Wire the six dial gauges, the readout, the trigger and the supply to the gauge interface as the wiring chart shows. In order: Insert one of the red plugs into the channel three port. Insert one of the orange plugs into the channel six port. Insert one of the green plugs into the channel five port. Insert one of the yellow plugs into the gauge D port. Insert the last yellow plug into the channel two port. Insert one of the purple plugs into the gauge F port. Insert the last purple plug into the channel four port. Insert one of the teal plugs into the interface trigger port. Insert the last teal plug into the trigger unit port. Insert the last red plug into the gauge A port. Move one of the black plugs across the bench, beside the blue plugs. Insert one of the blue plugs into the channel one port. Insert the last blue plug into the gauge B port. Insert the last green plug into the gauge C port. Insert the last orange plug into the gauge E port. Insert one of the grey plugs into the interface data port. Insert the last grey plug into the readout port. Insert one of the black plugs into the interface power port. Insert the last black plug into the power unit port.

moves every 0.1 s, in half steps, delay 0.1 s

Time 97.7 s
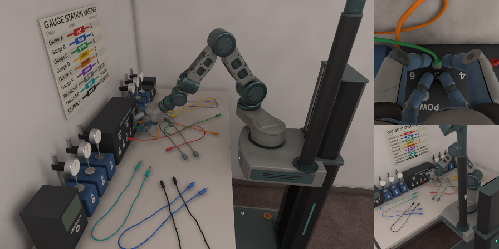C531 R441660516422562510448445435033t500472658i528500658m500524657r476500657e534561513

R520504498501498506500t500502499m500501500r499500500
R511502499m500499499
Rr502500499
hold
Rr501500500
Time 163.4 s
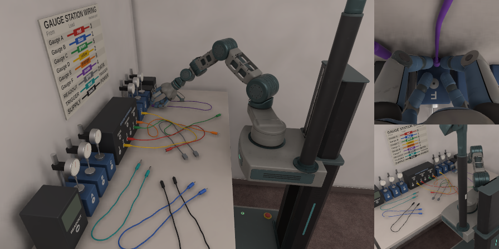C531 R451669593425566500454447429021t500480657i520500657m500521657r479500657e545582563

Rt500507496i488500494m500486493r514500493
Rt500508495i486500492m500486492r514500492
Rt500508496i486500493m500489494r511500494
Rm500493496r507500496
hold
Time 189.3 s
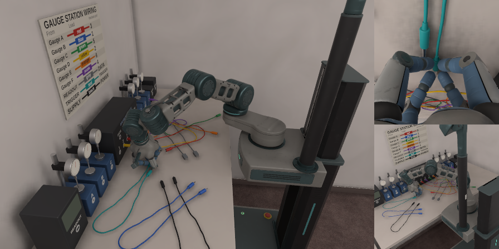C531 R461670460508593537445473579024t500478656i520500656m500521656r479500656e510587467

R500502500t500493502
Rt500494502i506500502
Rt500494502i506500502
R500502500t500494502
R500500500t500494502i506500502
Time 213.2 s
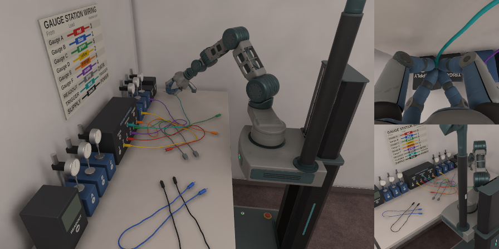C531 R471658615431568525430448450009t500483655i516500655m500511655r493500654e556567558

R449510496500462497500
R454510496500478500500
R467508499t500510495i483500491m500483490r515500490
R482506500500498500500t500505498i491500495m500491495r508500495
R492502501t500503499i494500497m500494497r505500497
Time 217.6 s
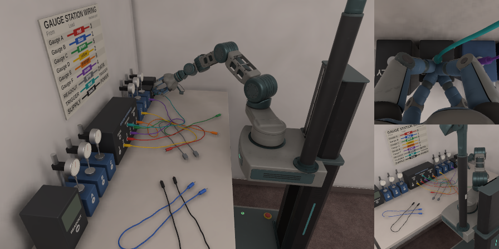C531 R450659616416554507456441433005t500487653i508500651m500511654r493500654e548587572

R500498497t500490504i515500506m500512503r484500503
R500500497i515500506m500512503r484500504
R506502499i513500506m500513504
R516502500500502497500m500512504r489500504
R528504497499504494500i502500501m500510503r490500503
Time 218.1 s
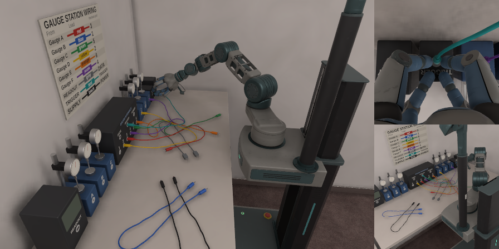C531 R451659615416554507456440433024t500477657i523500657m500520656r480500656e548587572

R532506496499504492500m500504501r496500501
R531504497499502492500i499500499m500499500r501500500
R517504498m500497499
R506502499
hold
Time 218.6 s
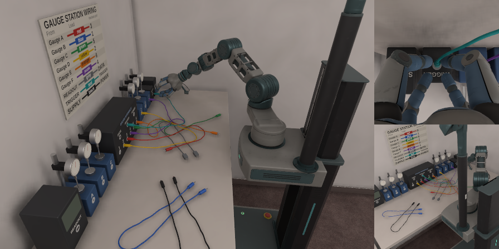C531 R458660615419559508451443434029t500477657i523500657m500525658r476500658e552583570

Rm500499500
Rt500505500i495500500m500494500r507500500
R498500499i496500500m500495500r505500499
Rt500507497i489500496m500489495r511500495
Rt500504500i496500500m500496500r505500500
R498500499t500503501i497500501m500497501
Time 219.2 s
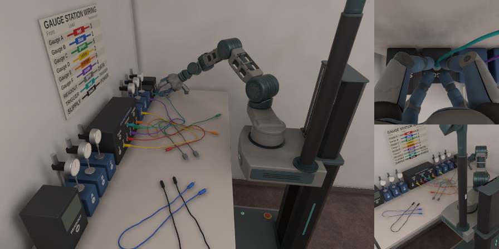C531 R458660615420559508451443434014t500483656i517500656m500517656r484500656e552583570

Ri499500502
Rt500504501i497500501m500497501r502500501
Rt500507497i490500495m500490495r510500495
Rt500517491i476500486m500476486r525500486
Rt500521486i469500479m500471480r530500479
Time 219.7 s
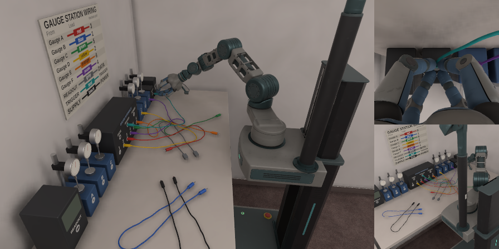C531 R458660615420559508451443434008t500486658i515500658m500513657r488500657e552583570

Rt500517490i474500484m500477486r524500485
R491498498t500515492i477500486m500480488r521500487
R483498499t500514492i479500487m500481488r520500487
R474500497t500512494i482500490m500484491r517500490
R467500493t500513493i482500489m500484490
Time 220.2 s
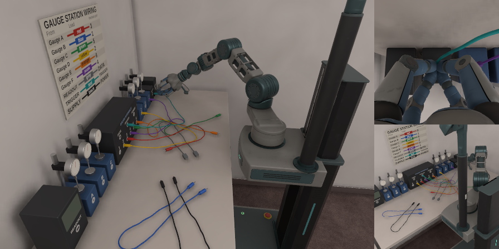C531 R457660615420559509451443435002t500488656i511500656m500509655r491500656e551583570

R462498492t500510495i486500492m500488493r513500492
R461498494t500506497i492500496m500494497r507500496
R473500495t500504498i495500498m500497498r504500498
Rm500496498
hold
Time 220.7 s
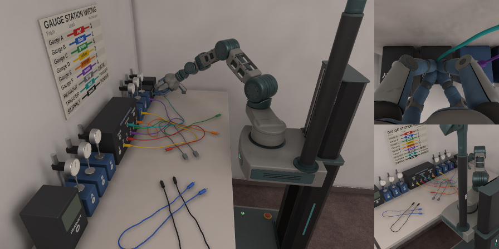C531 R454660615420560509450443435004t500488657i512500656m500511656r490500656e548584570

Rr506500497
Ri493500497
R482500493t500502499i497500498m500499499r501500498
R488500495t500495500i505500500m500507500r493500500
R493500496t500490501i510500501m500512502r487500502
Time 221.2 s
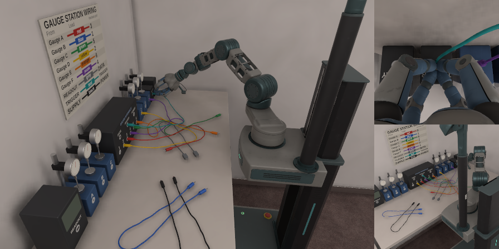C531 R453660615420559509450443435007t500486657i513500656m500513656r488500656e548583569

R501500498t500490501i512500502r488500502
R510496500t500491501i509500501m500507501r492500501
R518490500t500494500i504500500
R529478496t500499500
R537470484t500501500m500501500
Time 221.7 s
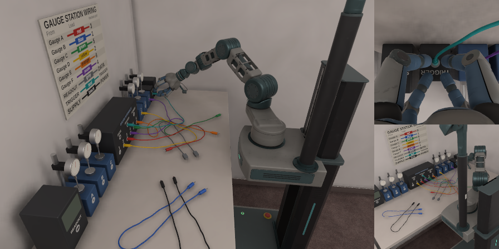C531 R456657614420559508451443434030t500474657i524500657m500523657r477500657e551581569

R539472457500494500500t500502500
R534480427500488497500
R527490398500484497500
R521498377500482497500
R518502369498480496500
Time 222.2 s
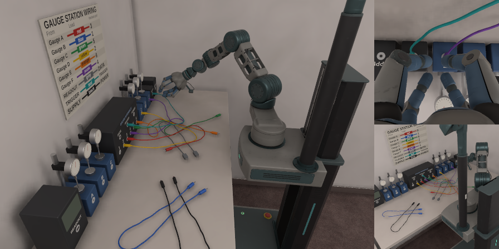C531 R465653596420559502456443430028t500476657i524500657m500524657r476500657e558571562

R515502369498480496500e515470453
R516502371498480496500
R518500369501480496500
R516500368501480496500
R516500368500480497500
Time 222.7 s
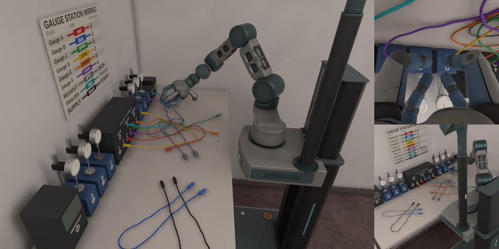C531 R470653561422562489467445423028t500476657i524500657m500524657r477500657e562562549

R516500371500480497500
R516500371500480497500
R516500371499480494500
R516502371501480496500
R516502371500480497500e504490454
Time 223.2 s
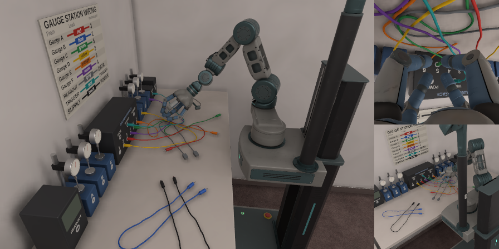C531 R475653523428565475481446418028t500476657i524500657m500524657r476500657e563555533

R516506371500480497500e509496455
R518512375500480497500e502502460
R516520381500482497500e493506458
R514528402500486497500
R512532429501490498500
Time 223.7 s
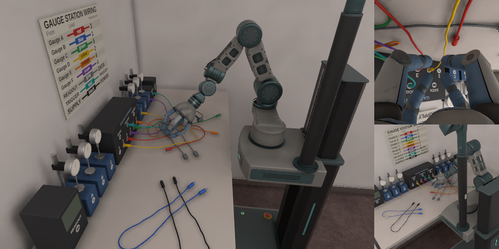C531 R479657493434566464492447416028t500476657i524500657m500524657r477500657e563555524

R505528460501492498500
R503518484
R503508497
hold
hold
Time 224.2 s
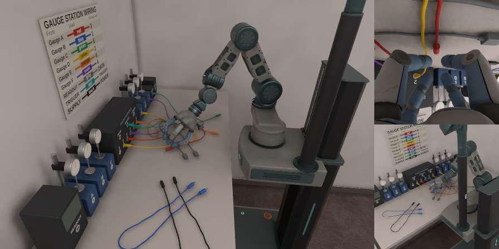C531 R480662485436567462496447415028t500476657i524500657m500524657r477500657e557557520

hold
R500510500
R498522499501502498500
R496532499
R497534500501502498500
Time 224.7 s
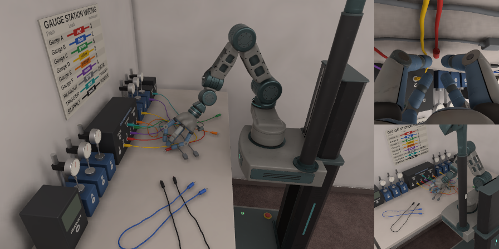C531 R480665485436567463495448415028t500476657i524500657m500524657r477500657e555558519

R499526502
R500514500501500498500
Rt500498501i501500501
R501510498
Rt500497502i503500502
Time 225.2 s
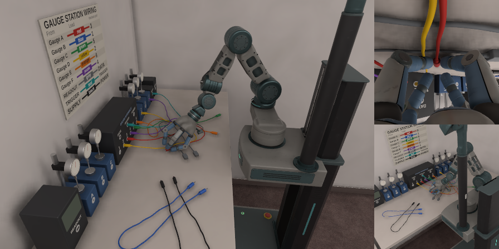C531 R480669486436568464494448415026t500479656i521500656m500524657r477500657e551560519

Rt500496502
Rt500502502m500494500r506500500
Rt500501501i500500501m500497499r503500499
Rt500504498i492500497m500490496r510500496
Rt500509495i484500493m500484492r516500492
Rt500510495i483500492m500483492r517500492
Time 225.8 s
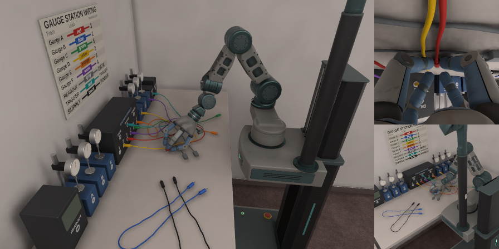C531 R480669486436568464494449414016t500482656i519500656m500517655r483500655e551561519

Rr511500495
Rm500493496
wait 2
R501502498t500513493i479500488m500487492r513500492
R501500498t500514493i477500487m500485491r514500491
R501490498r514500491
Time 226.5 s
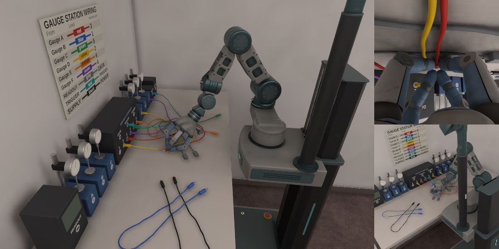C531 R480669486437568464494449414007t500483655i517500655m500510652r491500652e551561519

R501480496r514500491
R494468485499492502500t500509496i484500492m500493496r507500496
R487466469499482502500t500505498i491500496m500499499r501500499
R476470441499468502500
R468480414499458502500m500498499
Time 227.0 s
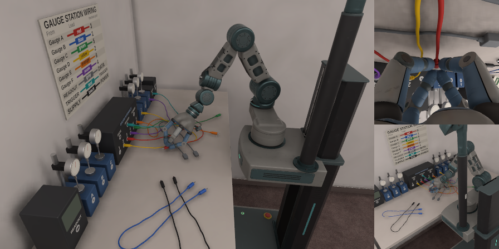C531 R478663481440568458502448415009t500482656i518500656m500511653r490500653e553558519

R462488396499460502500r502500499
R459492386499468502500e447520464
R462494380500480500500
R463494378t500507497i487500494m500495498r505500498
R464492377t500509496i485500492m500492496r508500496
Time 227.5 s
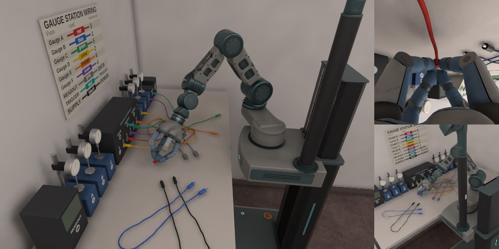C531 R468660448454567442526448419009t500482656i518500656m500511653r489500653e538562508

R464494377499500502500t500511494i482500490m500490494r510500494
R463494378t500512494i480500489m500488493r512500493
R462494380499502502500t500514493i478500487m500486491r514500491
R465494385500510500500t500514492i477500486m500485490r515500490e479526425
R467496395500520500500r514500491e487526422
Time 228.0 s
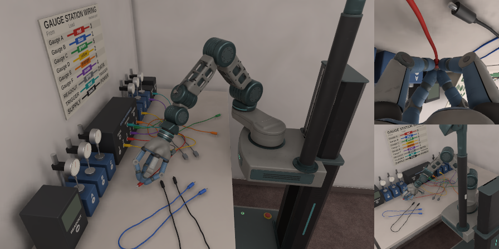C531 R459659418454567442526447419007t500483656i517500656m500510653r491500652e530566493

R472496412499536502500t500514493m500486491
R472500425502550501500
R474498437502562501500
R474496447500570503500
R466496466500572503500
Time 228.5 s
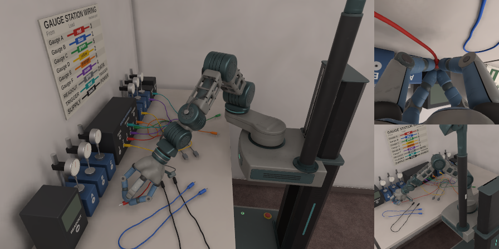C531 R450658396433568469486448416007t500483656i517500656m500509652r491500652e529574463

R455496486500570500500
R444498511501564498500
R439502527503554497500
R444506527501536498500
R452506520500520500500t500511494i480500489m500489493r511500493
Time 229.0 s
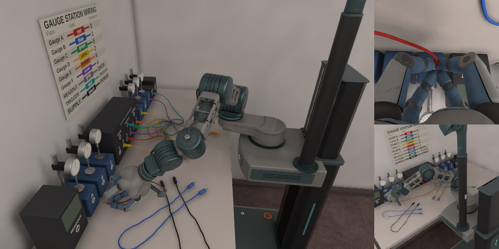C531 R438658398428570503447449432007t500483656i517500656m500509652r491500652e523582445

R469506513t500510495i483500491m500491495r509500495
R483504504t500504498i491500495m500499499r501500499
R493500499i491500496r501500500
R497500500
Rr502500499
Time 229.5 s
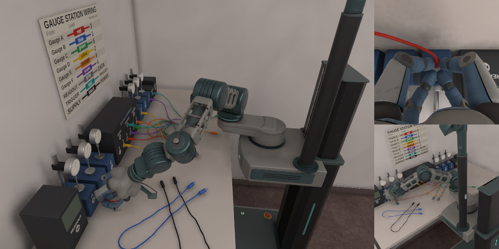C531 R432660400428570507444449435010t500482656i518500656m500511653r489500653e518586441

hold
hold
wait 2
R499500504
hold
hold
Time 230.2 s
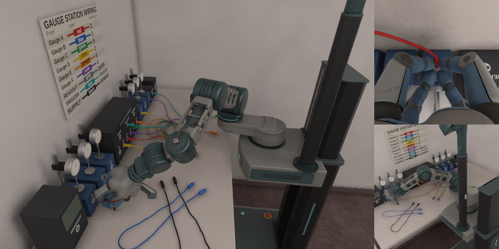C531 R432660400428569507444449435010t500482656i518500656m500511653r489500653e518586442

hold
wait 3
R497498497500502503500
R495498496501502506500
R495500496
R496500499500502503500
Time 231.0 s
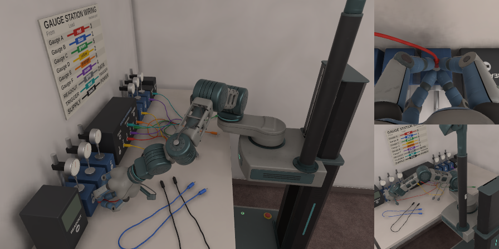C531 R431660400427568508445448435010t500482656i518500656m500511653r489500653e518586441

R492500501
R489500501
R489500501
R490498502
R492500504t500507497i487500493m500495497r505500497
